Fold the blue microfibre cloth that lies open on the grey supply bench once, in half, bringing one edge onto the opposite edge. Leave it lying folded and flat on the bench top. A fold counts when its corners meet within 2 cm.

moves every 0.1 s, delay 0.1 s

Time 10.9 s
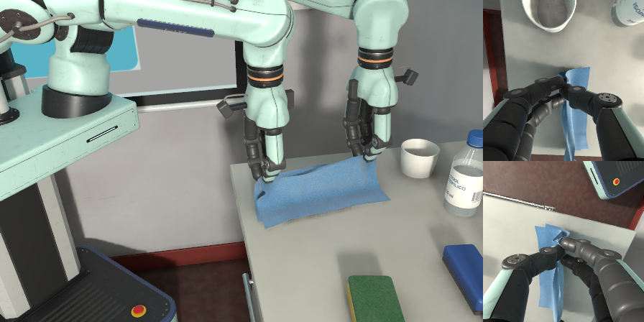C532 R507619435500600500471500596000t500492676i515505678m485505678e419537430 L558619450502600498529498404000t500506676i515492678m485492677e481542497

R491525528 L491525527
R492520523 L492519522
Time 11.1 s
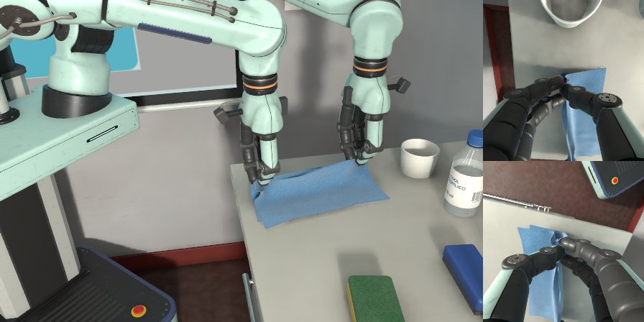C532 R506625441500600500471500596000t500491676i515505678m485505678e419536431 L556625456500600500528500404000t500506676i515492678m485492677e481539501

R494514517 L494513517
R497507509 L497507510
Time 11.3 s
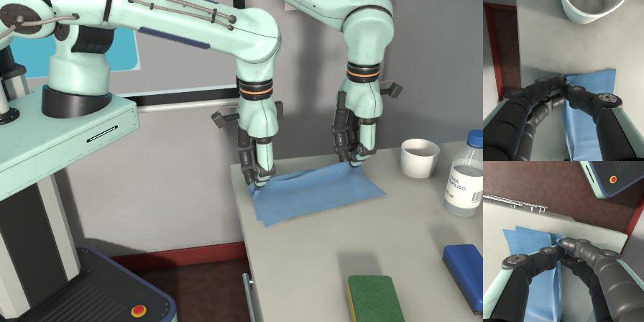C532 R504629446500600500471500596000t500492676i515505678m485505678e419536432 L554629461500600500528500404000t500506676i515492678m485492677e481535504

hold
R499500500 L499500500
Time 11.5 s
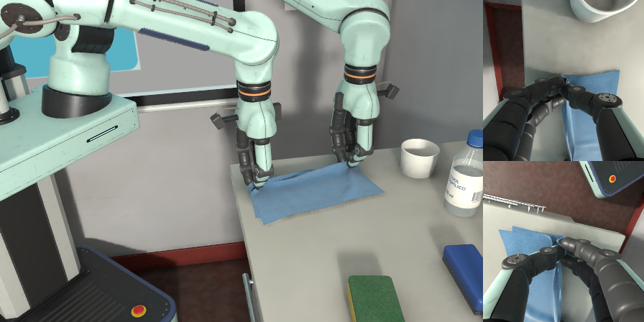C532 R504630447501600500471500596000t500492676i515505678m485505678e419536433 L554630463500600500529500404000t500506676i515492678m485492677e481534506

hold
hold
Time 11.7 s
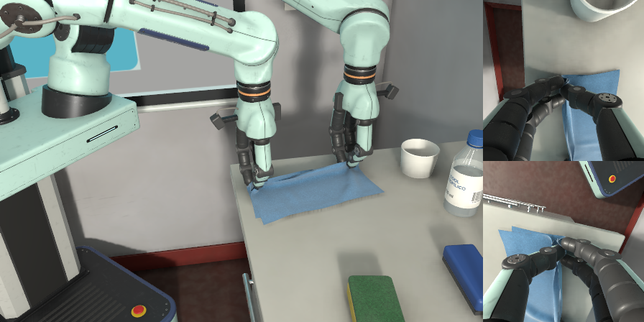C532 R503630447501600500471500596000t500492676i515505678m485505678e419536433 L554630463500600500529500404000t500506676i515492678m485492677e481534506

R500500500
R500500501t500519489i500487492m500485492 L500500501t500480488i500516492m500514493
R499500503500500501500t500499497i500505498m500504498 L499500503501500499500t500501496i500498497m500496498
R497500505t500478500i500521500m500524500 L499500506t500523500i500479500m500478501
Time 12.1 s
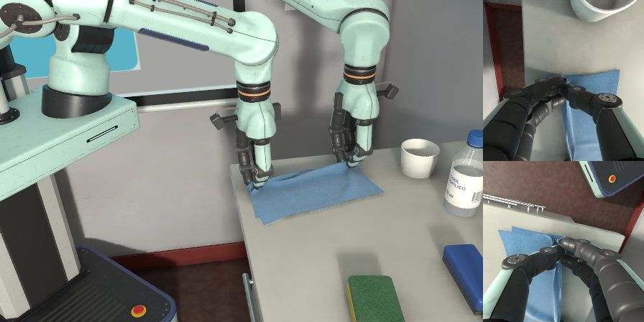C532 R504630447501600500471500596000t500491676i515506677m485505678e419536433 L554630463500600500528500404000t500506676i515492678m485492677e481534506

R496500508t500474501i500523501 L498499508500500500500t500528501i500477500m500473501e500494509
R495499510t500473502i500527502m500527501 L497499511t500529502i500474501m500475501
